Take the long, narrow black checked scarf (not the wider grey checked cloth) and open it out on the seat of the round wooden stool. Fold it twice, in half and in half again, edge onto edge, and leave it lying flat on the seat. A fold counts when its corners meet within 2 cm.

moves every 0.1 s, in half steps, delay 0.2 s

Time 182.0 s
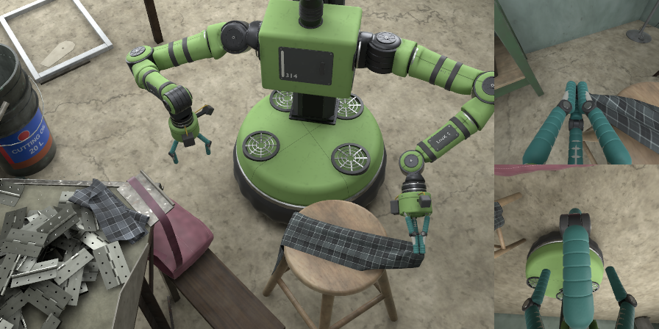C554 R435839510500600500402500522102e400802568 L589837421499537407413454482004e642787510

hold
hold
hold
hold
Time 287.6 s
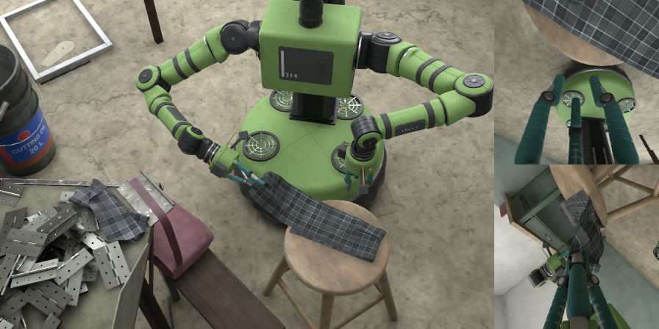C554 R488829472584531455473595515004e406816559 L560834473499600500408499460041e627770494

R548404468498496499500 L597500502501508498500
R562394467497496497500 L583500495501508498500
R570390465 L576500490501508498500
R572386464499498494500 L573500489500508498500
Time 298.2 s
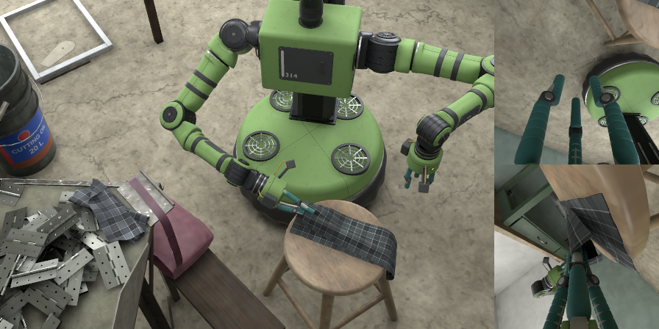C554 R521844456586530459473595513004e426827532 L596834471500600500404500471041e647782519

hold
hold
R500500500
hold
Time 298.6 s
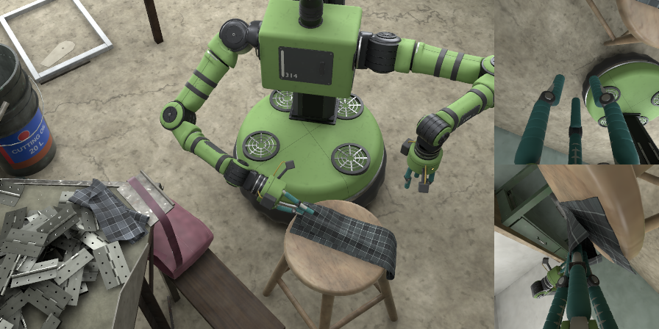C554 R521844456586530459473595513004e426827532 L596834471500600500404500471041e647782519

hold
hold
hold
hold
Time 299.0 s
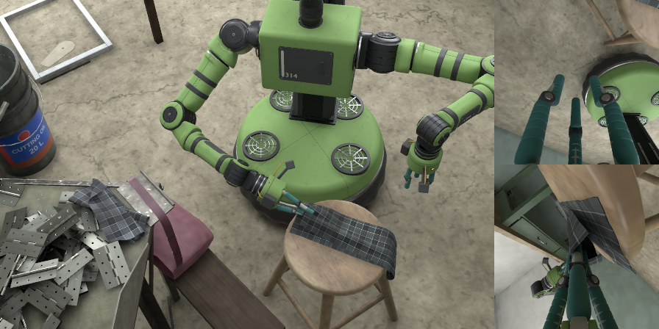C554 R521844456586530459473595513004e426827532 L596834471500600500404500471041e647782519

hold
hold
hold
hold
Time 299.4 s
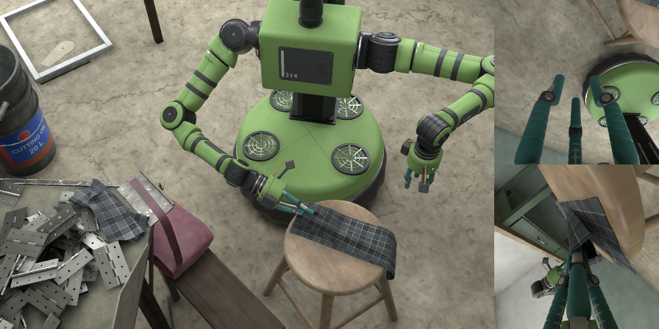C554 R521844456586530459473595513004e426827532 L596834471500600500404500471041e647782519

hold
hold
hold
hold
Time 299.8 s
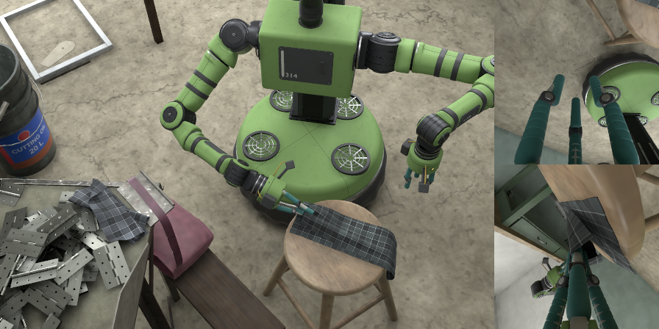C554 R521844456586530459473595513004e426827532 L596834471500600500404500471041e647782519

hold
hold
hold
hold
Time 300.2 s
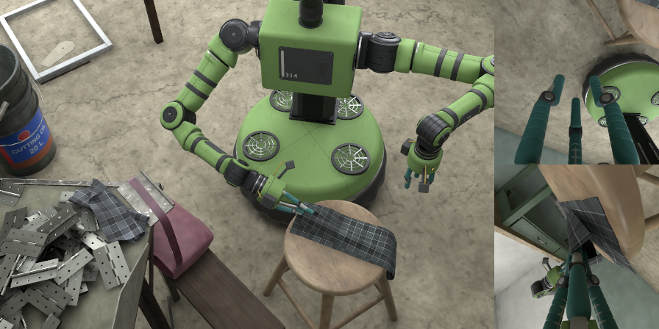C554 R521844456586530459473595513004e426827532 L596834471500600500404500471041e647782519

hold
hold
hold
hold
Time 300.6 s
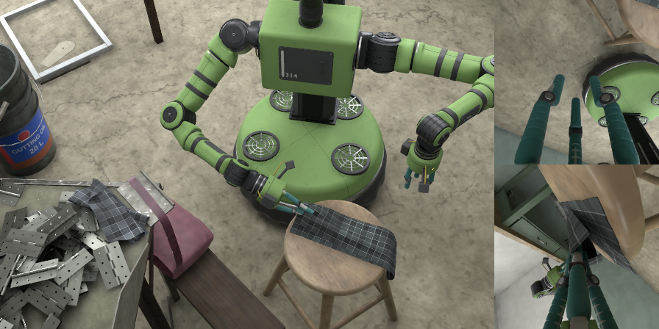C554 R521844456586530459473595513004e426827532 L596834471500600500404500471041e647782519

hold
hold
hold
hold
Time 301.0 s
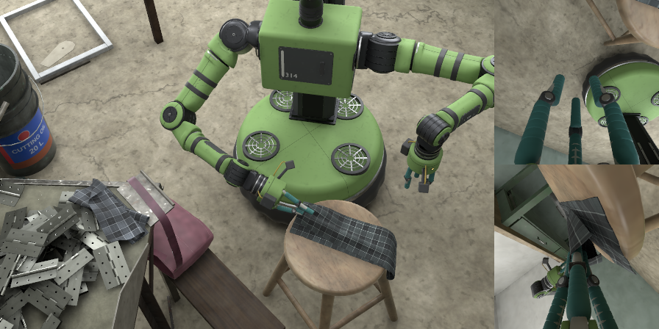C554 R521844456586530459473595513004e426827532 L596834471500600500404500471041e647782519

hold
hold
hold
hold
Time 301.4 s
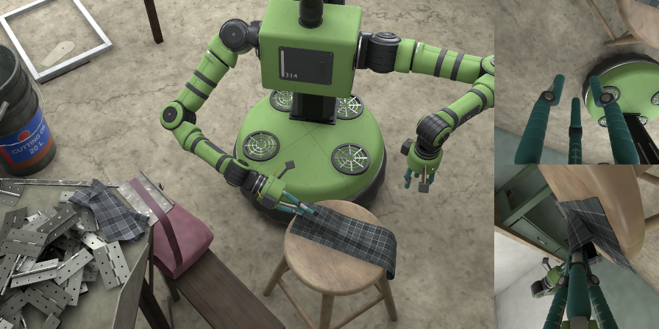C554 R521844456586530459473595513004e426827532 L596834471500600500404500471041e647782519

hold
hold
hold
hold
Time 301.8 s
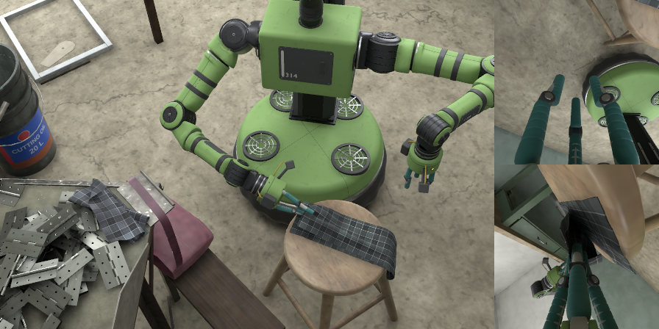C554 R521844456586530459473595513004e426827532 L596834471500600500404500471041e647782519

hold
hold
hold
hold
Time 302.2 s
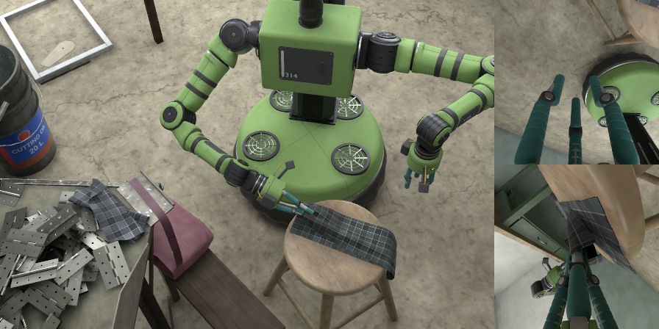C554 R521844456586530459473595513004e426827532 L596834471500600500404500471041e647782519

hold
hold
hold
hold
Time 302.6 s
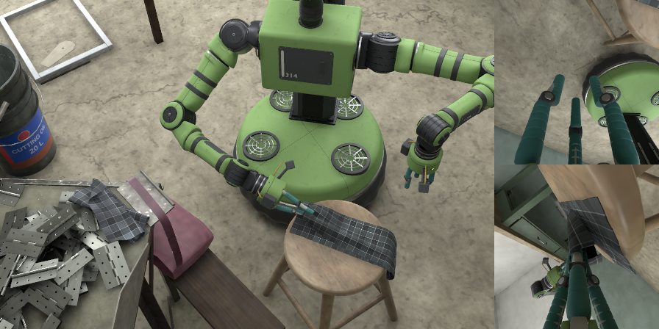C554 R521844456586530459473595513004e426827532 L596834471500600500404500471041e647782519

hold
hold
hold
hold
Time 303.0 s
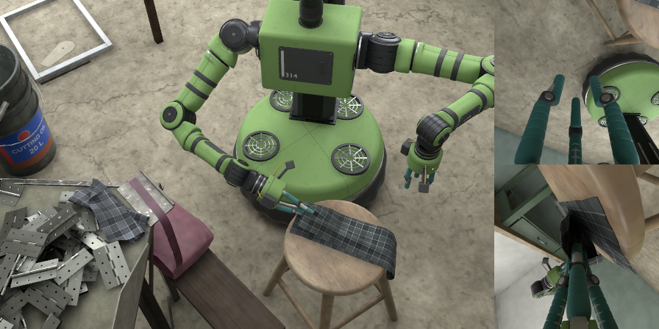C554 R521844456586530459473595513004e426827532 L596834471500600500404500471041e647782519

hold
R494504501
R488508503500500502500
R481516505
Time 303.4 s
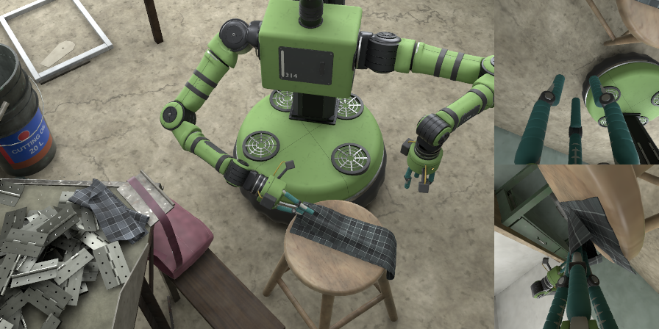C554 R521844456586530459473595513004e426827532 L596834471500600500404500471041e647782519

R477520506
R477524508
R479526507
R483524506
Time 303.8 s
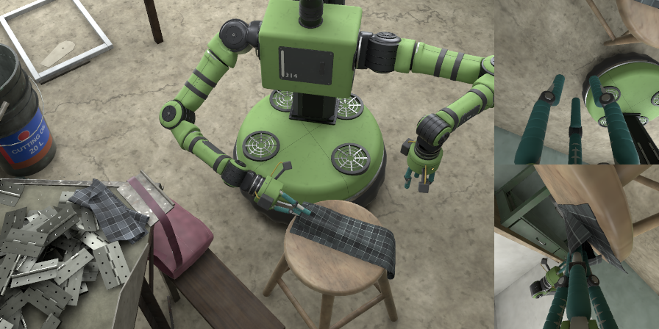C554 R518847456586531459472595513004e424828535 L596834471500600500404500471041e647782519

R486522503500500502500
R490516502
hold
R498504500
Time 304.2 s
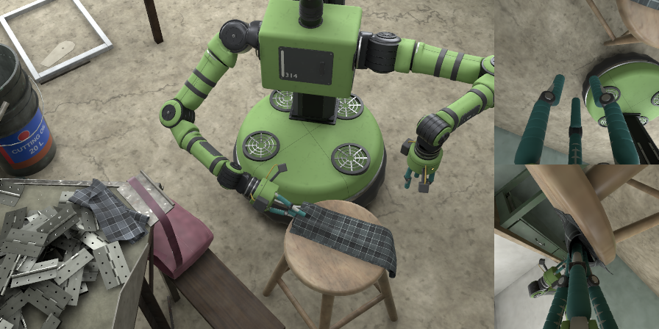C554 R515851457586531459472595513004e424830537 L596834471500600500404500471041e647782519

hold
hold
R500500500
hold
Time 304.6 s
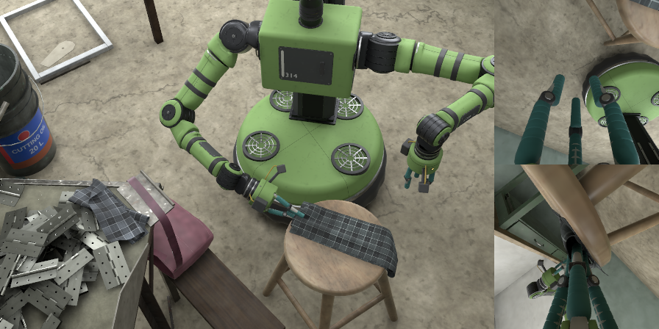C554 R515851458586532459472595513004e424830537 L596834471500600500404500471041e647782519

hold
hold
hold
hold
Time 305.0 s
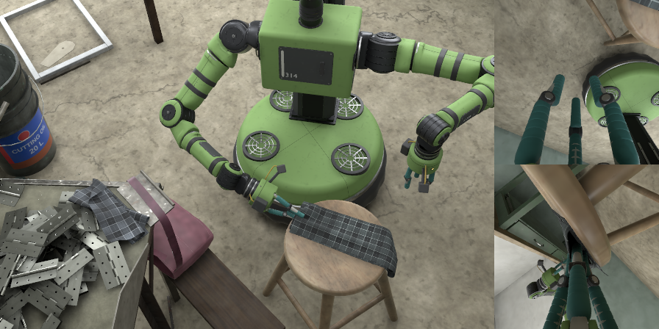C554 R515851458586532459472595513004e424830537 L596834471500600500404500471041e647782519

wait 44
R500498500500500500510
R500496500500500498517
R500494500
R502492500500504498534
R504492499500508500500e490484494
R506490499500510500540
